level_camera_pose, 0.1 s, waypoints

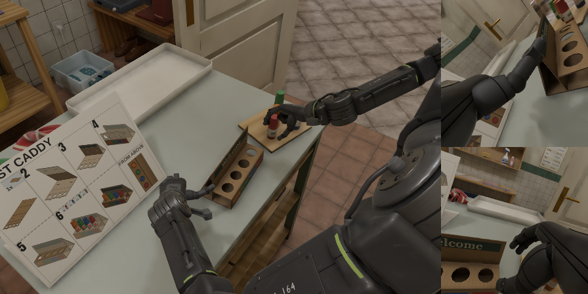R 161 684 732, -48 87 -7, -55 -24 80, 47, tips 12 10 105, 20 69 105, 5 69 105, -8 34 56, -18 33 50. L -96 756 536, -2 97 24, 8 24 -97, 31, tips 95 -46 39, 22 -86 105, 4 -93 105, -11 -94 101, -28 -77 91. Base. Camera 838, 1 72 69, 100 -1 0
R540671433452587493445476580047t500500500i500500500m500500500r500500500l500500500 L476689384498597524508524403031t500500500i500500500m500500500r500500500l500500500 B500500500

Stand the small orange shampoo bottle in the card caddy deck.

R544671442452587493445476580047r500500498l500501500 L476689383497597524510524404031t501501499i501499499r500499500l500499500
